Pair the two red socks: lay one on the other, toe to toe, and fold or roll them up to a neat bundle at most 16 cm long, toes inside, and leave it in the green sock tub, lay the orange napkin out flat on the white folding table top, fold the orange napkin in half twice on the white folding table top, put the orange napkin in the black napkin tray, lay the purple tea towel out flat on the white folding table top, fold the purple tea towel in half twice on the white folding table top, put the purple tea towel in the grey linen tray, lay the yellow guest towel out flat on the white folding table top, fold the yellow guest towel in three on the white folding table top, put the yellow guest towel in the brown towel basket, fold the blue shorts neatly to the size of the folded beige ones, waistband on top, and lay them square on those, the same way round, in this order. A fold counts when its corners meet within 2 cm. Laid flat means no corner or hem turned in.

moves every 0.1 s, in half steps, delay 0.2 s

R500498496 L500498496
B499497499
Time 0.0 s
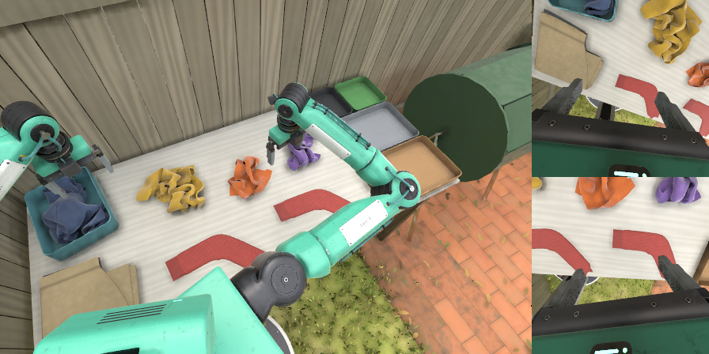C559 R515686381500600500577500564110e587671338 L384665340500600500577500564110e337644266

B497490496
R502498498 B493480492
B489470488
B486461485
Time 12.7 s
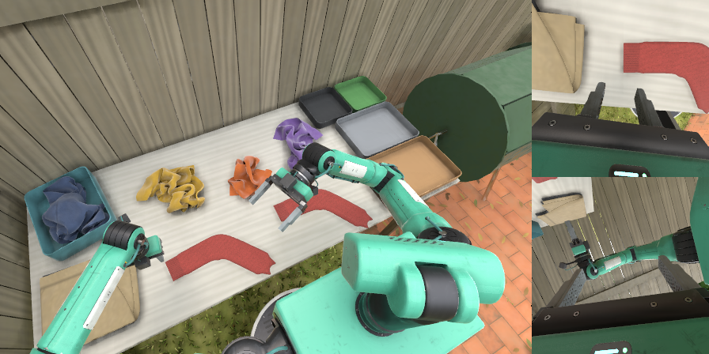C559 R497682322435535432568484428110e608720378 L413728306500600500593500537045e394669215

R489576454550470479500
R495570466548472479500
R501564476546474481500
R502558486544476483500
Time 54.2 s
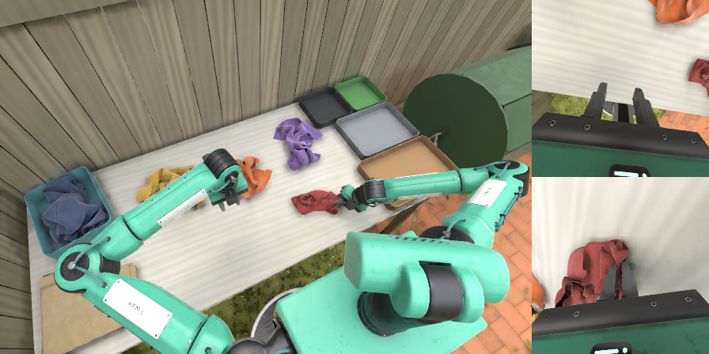C559 R575769378463590522577543453006e680682355 L472708345500600500590500544040e403664284

hold
R498496500498500496500
R498488502496500494500
R498482502494500492500
R496478502496500492500
R494474500496496492500
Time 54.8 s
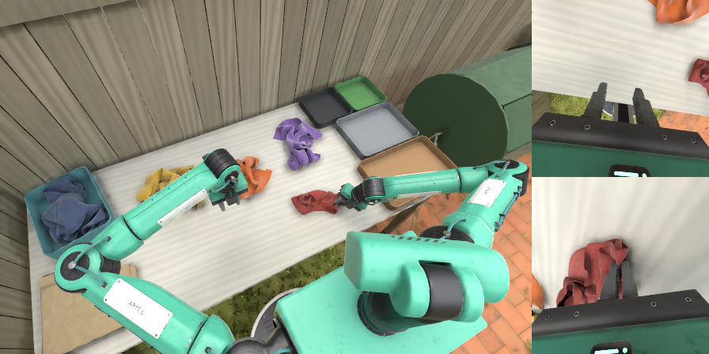C559 R575768379466592521578540452006e679682356 L472708345500600500590500544040e403664284

R490472502494494490500
R490474504492492488500
R492476504492492488500
R496484500496496492500
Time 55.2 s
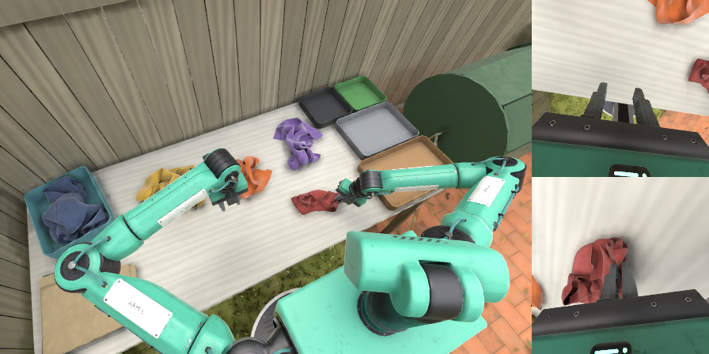C559 R574763380472595516582533453006e678681358 L472707345500600500590500544040e403664284

hold
hold
hold
hold
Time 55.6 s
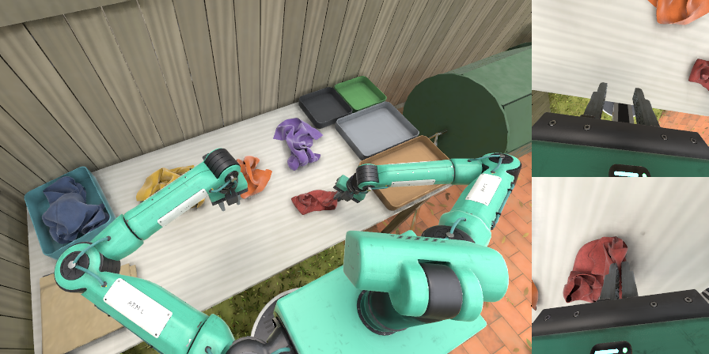C559 R573760380476596513585527455005e675681361 L472708345500600500590500544040e403664284

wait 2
R486488500496488492500
R472476499492478484500
R466470501492474480500
R466472499492474480500
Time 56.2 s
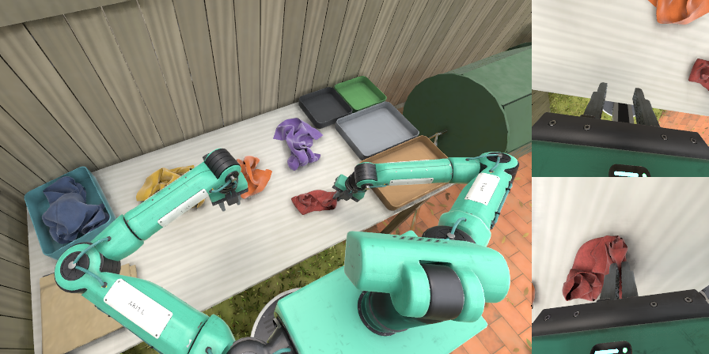C559 R571759380479597510588524459005e674682362 L472707345500600500590500544040e403664284

R466478497494474480500e433498551
R464484499496472478500
R462486499496472478500
R462490497496472480500
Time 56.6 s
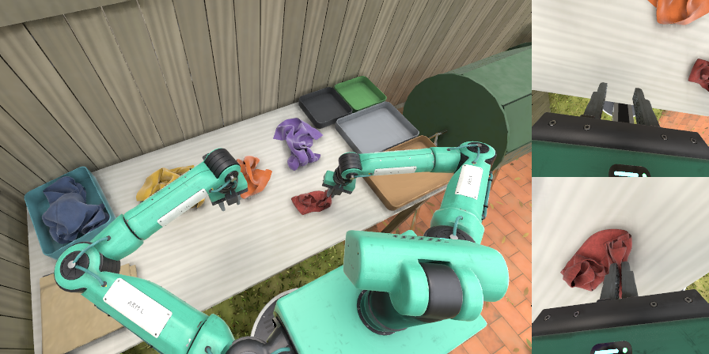C559 R564754381492600502597508477005e662682372 L472708345500600500590500544040e403664284

R462496495498472480500
R462502493500474478500
R462504495500474478500
R462506495500474480500
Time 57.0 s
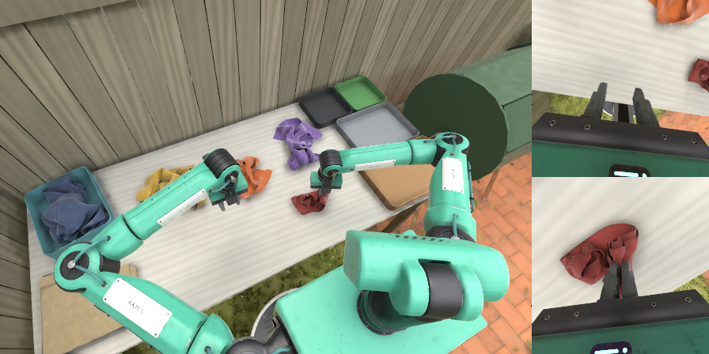C559 R556753380508600500600492497005e646683382 L472708345500600500590500544040e403664284

R464510493502476480500
R466514491504478482500
R468518491504476482500
R468518491504476482500
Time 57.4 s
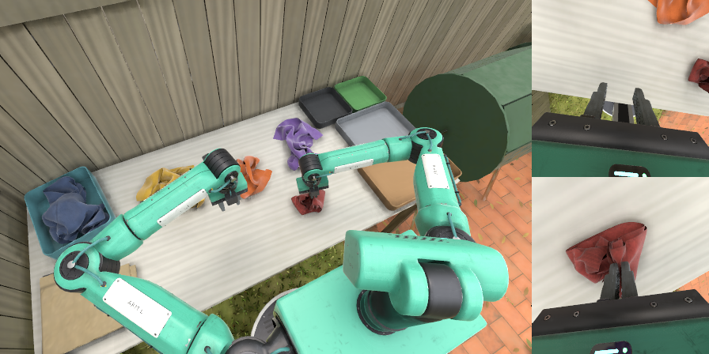C559 R548755380523597504596477515005e628684388 L472708345500600500590500544040e403664284

R472520491504480482500
R476524491504482484500
R478526492506484486500
R480524492506484486500
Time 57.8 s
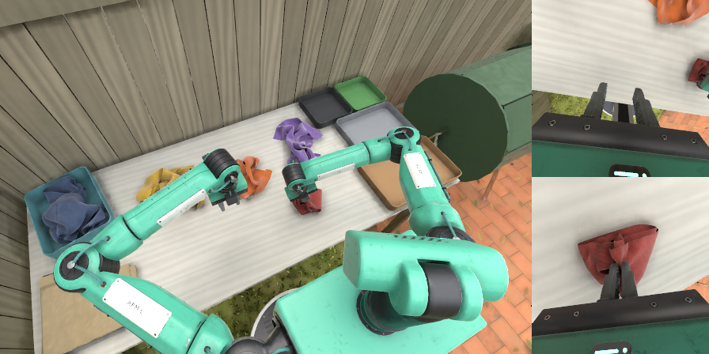C559 R541759378534593511589464529005e613686390 L471708345500600500590500544040e403664284

R486514492504490492500
hold
R502498498500500500500
hold
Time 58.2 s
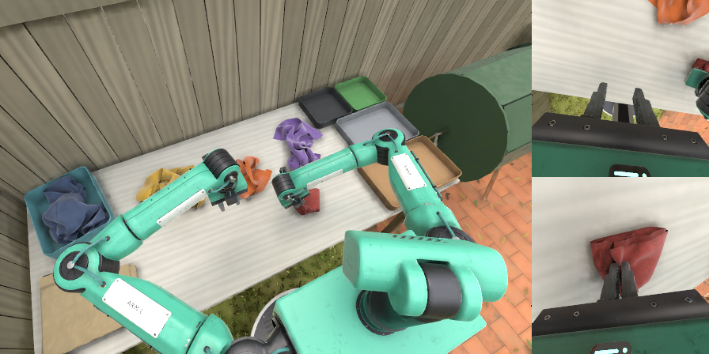C559 R538764377540590518583456535005e602688390 L471708345500600500590500544040e403664284

hold
hold
R500500500500500500514
R500500500500500500504
R502498498500500500507
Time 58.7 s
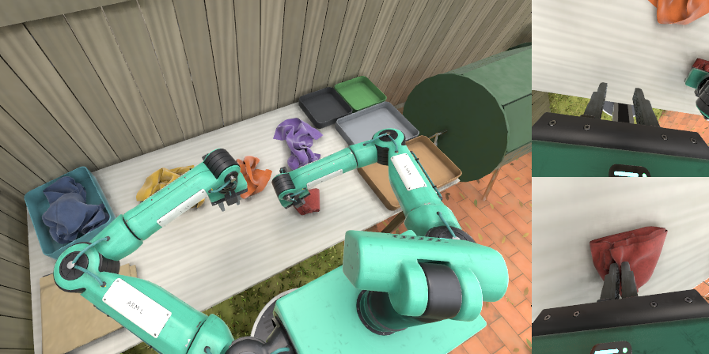C559 R538764377541590518583456535005e602688390 L471708345500600500590500544040e403664284

R502498498
hold
hold
hold
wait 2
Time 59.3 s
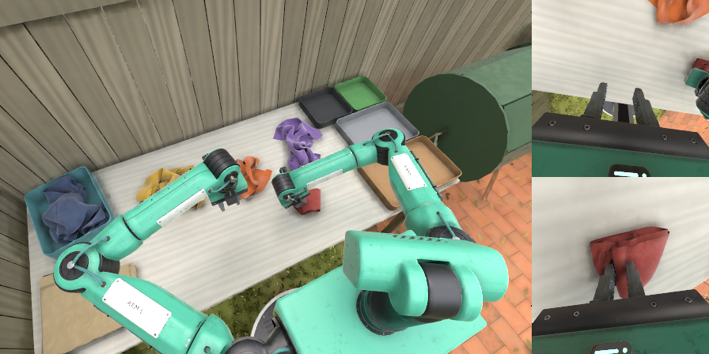C559 R538764377541590517583456535018e602688390 L471708345500600500590500544040e402664284

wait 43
R500498498500500500508
hold
R500496498
R498486496498500504500
R494474496498500508500
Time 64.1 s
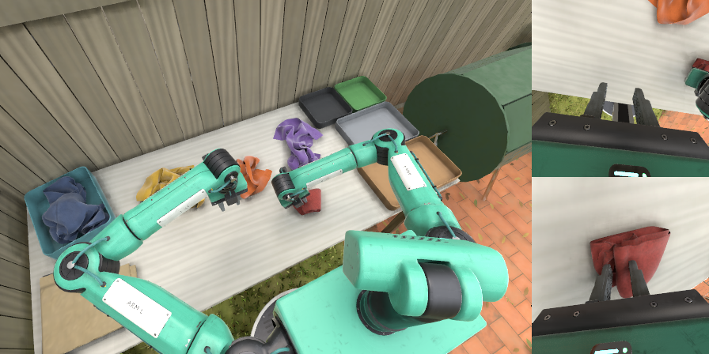C559 R538764377541590517582456535026e602688390 L471708345500600500590500544040e403664284

R492470496498500510500
R492468496496500510508
R498464492492500518500
R502460490487500528509
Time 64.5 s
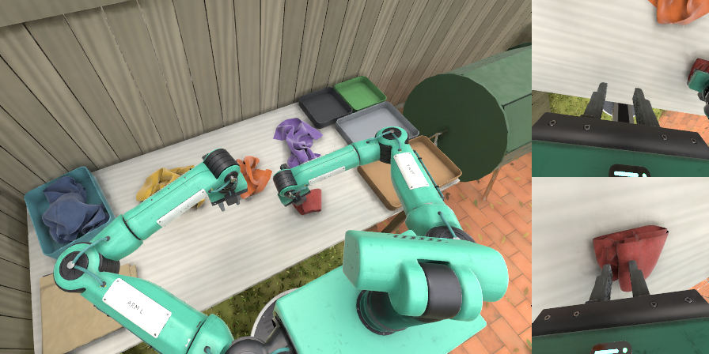C559 R536759376536592516585461536026e604686391 L472708345500600500590500544040e402664284

R508456490487500532500
R510456488487500532508
R508456486485500532500
R504460488487500530500
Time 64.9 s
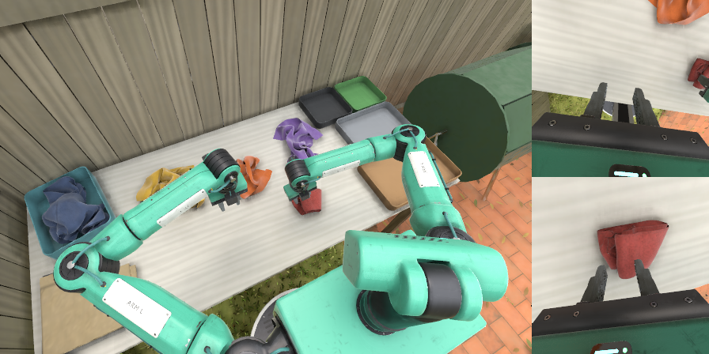C559 R537750374517598508590481538050e615683390 L472708345500600500590500544040e402664284

R502474492492500518500
hold
hold
hold
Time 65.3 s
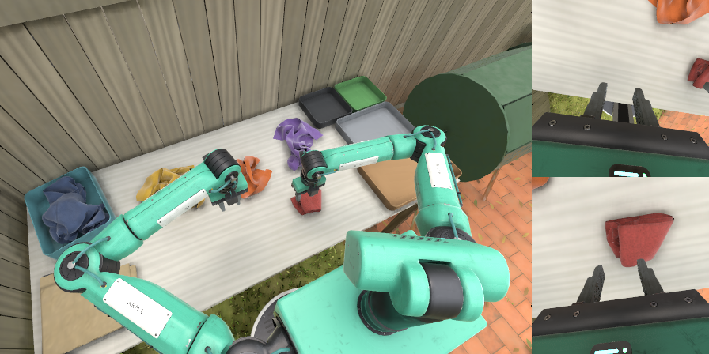C559 R538743373500600500592500539050e629682388 L472708345500600500590500544040e402664284

R502504498502514504500
R506508496504530508500
R508508496504536508500
R508508496504536508500
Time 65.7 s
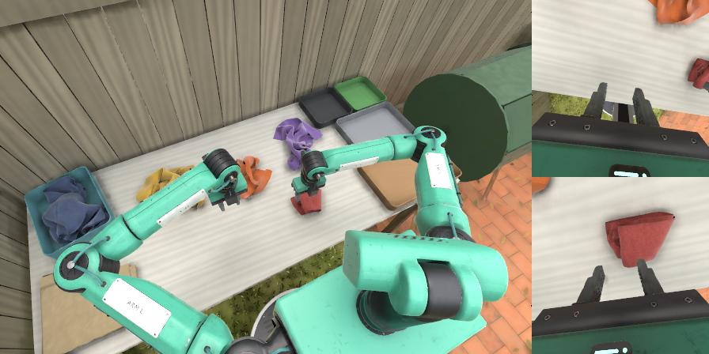C559 R538744373498600501594501533050e629682388 L471708345500600500590500544040e403664284

R508506498504534508500
R508508498504534508500
R508508498504536508500e518506494
R508508496504536510500
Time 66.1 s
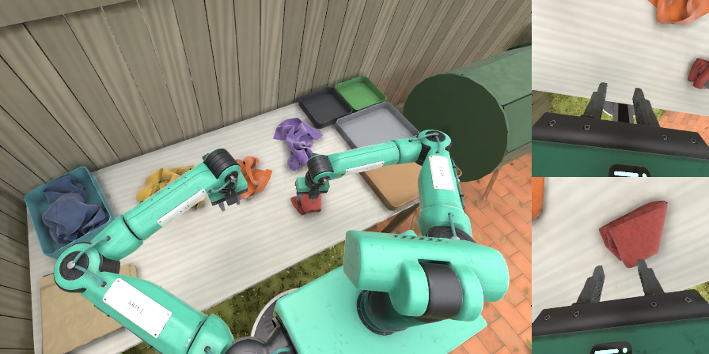C559 R539746372493600505600507507050e634685386 L472708345500600500590500544040e403664284

R508506496504536510500
R508506498504536508500
R508506498504534508500
R508506498504534508500
